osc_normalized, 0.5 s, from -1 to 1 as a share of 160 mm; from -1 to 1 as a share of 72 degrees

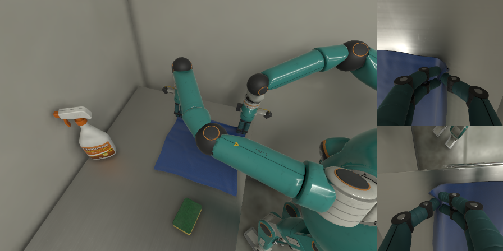R 410 185 957, -3 4 -100, -70 72 5, 0, tips 0 -10 145, 12 5 147, -12 5 145. L 605 369 958, -4 4 -100, 70 -71 -5, 0, tips 0 8 145, 12 -7 146, -12 -6 146. Camera 81 613 1620, 54 -28 -79, -46 -89 0

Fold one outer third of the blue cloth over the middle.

[-0.015, 0.018, 0.009, 0.000, 0.000, 0.000, 1.00, 0.000, 0.000, 0.000, 0.000, 0.000, 0.000, 0.000, 0.000, 0.000, -0.012, 0.019, 0.007, 0.000, 0.000, 0.000, 1.00, 0.000, 0.000, 0.000, 0.000, 0.000, 0.000, 0.000, 0.000, 0.000]
